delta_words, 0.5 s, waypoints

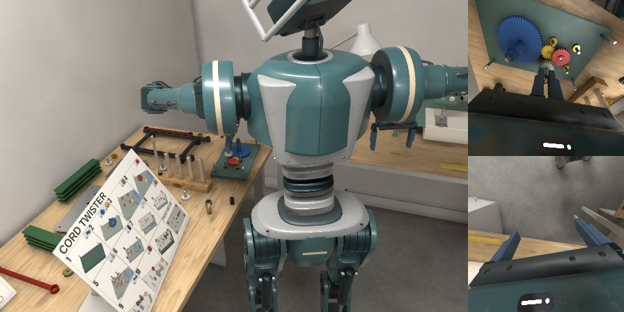R 475 720 1103, 0 100 0, -100 0 -2, 110. L -79 789 1260, -17 98 5, -23 1 -97, 9. Base. Camera 869, -4 55 83, 100 7 0

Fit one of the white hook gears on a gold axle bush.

R right 0 L left 3 down 4 near 1 tipaway 0 close 1 B500500500
